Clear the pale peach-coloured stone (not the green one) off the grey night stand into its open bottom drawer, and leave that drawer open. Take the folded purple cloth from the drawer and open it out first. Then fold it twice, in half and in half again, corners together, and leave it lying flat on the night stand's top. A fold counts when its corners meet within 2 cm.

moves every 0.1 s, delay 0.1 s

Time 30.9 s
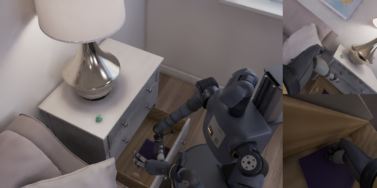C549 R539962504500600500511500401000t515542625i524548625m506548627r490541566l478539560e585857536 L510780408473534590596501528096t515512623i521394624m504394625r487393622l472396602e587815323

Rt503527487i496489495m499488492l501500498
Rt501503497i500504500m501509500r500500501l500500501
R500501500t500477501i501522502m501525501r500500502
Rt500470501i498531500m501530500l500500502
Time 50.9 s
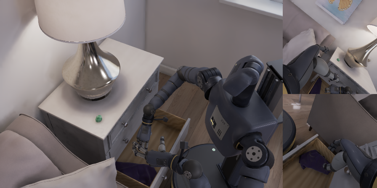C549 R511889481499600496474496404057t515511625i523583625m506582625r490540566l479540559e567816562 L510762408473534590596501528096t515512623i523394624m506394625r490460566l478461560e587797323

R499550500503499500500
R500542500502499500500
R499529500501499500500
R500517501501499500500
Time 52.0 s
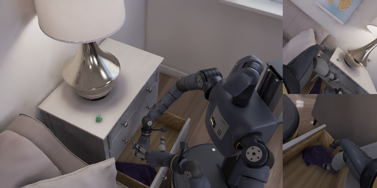C549 R511912482500600500476500403057t515511625i523583625m506582625r490540566l479540559e567828551 L510762408473534590596501528096t515512623i523394624m506394625r490460566l478461560e587797323

R500513500e501513499 L500513500e500513500
R501520500e501520499 L500520500e501519500
R500524500e500522498 L500525500e502522500
R500524500e500522498 L500524500e502522500
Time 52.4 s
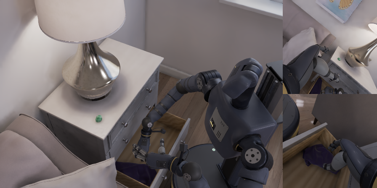C549 R511918482500600500476500403057t515511625i523583625m506582625r490540566l479540559e567833550 L510768408473534590596501528096t515512623i523394624m506394625r490460566l478461560e587803323

R500521500e500520500 L500521500e500521500
R500519500e500520501 L500519500e499520500
R500515500e500519503 L500515500e497518500
R500508500e500512503 L500508500e496511500
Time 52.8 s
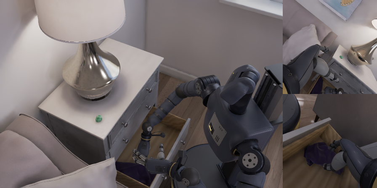C549 R511928482500600500476500403057t515511625i523583625m506582625r490540566l479540559e567842550 L510778408473534590596501528096t515512623i523394624m506394625r490460566l478461560e588812323

hold
hold
hold
hold
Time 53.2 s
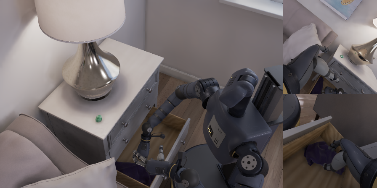C549 R511930482500600500476500403057t515511625i523583625m506582625r490540566l479540559e567845551 L510779408473534590596501528096t515512623i523394624m506394625r490460566l478461560e587815323

R505510499500496500500t500498500i500503500m500503500 L500500500
R510521498500492500500
R515531498500488500500t500498500
R518538498500486501500
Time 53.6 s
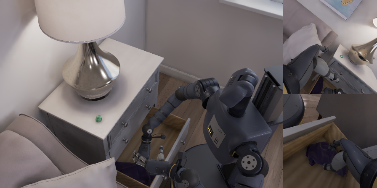C549 R513934481500600500482500402061t515509625i523585625m506585625r490540566l479540559e567847548 L510780408473534590596501528096t515512623i523394624m506394625r490460566l478461560e587815323

R516540498500488501500
R511537498500491500500
R505532499501495500500
R502527500
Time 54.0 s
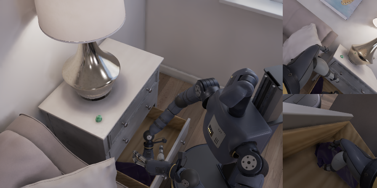C549 R519951480500600500500500400062t515509625i523585625m506585625r490540566l479540559e566853538 L510780408473534590596501528096t515512623i523394624m506394625r490460566l478461560e587815323

R500521500
R501517500500500500500
R500509500
R500503500
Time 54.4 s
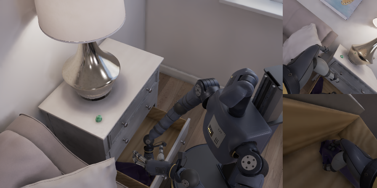C549 R520961480500600500502500400062t515509625i523585625m506585625r490540566l479540559e565857529 L510780408473534590596501528096t515512623i523394624m506394625r490460566l478461560e587815323

hold
hold
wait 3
R500501500
R500502500
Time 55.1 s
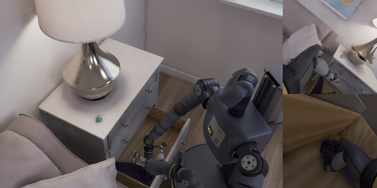C549 R520962480500600500502500400062t515509625i523585625m506585625r490540566l479540559e565857528 L510780408473534590596501528096t515512623i523394624m506394625r490460566l478461560e587815323

R500502500
R500502500
hold
hold
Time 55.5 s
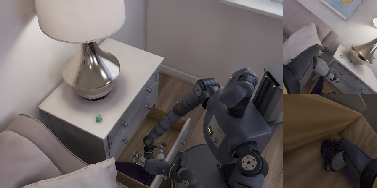C549 R520963480500600500502500400062t515509625i523585625m506585625r490540566l479540559e564857527 L510780408473534590596501528096t515512623i523394624m506394625r490460566l478461560e587815323

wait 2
R500501500
R500502500
R500502500
R500503500
Rm500501501
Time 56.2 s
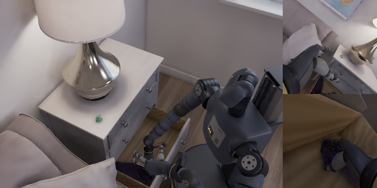C549 R520963480500600500502500400062t515508625i523585625m506585625r490540566l479540559e564857527 L510779408473534590596501528096t515512623i523394624m506394625r490460566l478461560e587815323

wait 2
Rt500505500i500494501m500495501
R500502501
Ri500495500
Rt500504500i500496500m500495500
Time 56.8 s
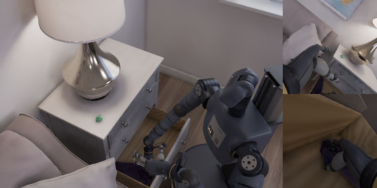C549 R520963480500600499502499400056t515511625i524582626m507582625r490540566l479540559e564858527 L510780408473534590596501528096t515512623i523394624m506394625r490460566l478461560e587815323

Rt500504500i500495500m500495500
R501503502i500495500m500495500
Rt500504500i500495500m500495500
Rt499504500i500494500m500495500
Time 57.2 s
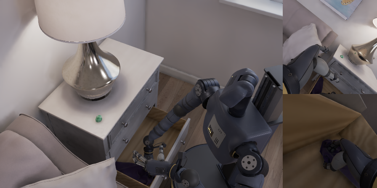C549 R520963480500600499501499400048t516514625i524579626m507576625r490540566l479540559e564858527 L510780408473534590596501528096t515512623i523394624m506394625r490460566l478461560e587815323

Rt500505500i500494500m500495500
Rt500505500i500494500m500495500
Rt500505500i500493500m500495500
R501503502t500505500i500493500m500495500
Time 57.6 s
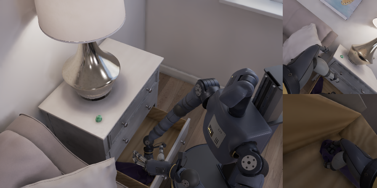C549 R520963480500600499501499400040t515518625i524574626m507570625r490540566l479540559e564858527 L510780408473534590596501528096t515512623i523394624m506394625r490460566l478461560e587815323

Rt500506500i500493500m500495500
Rt500506500i500493500m500495500
R501502502t500506500i500493500m500494500
Rt500507499i500493499m500494499
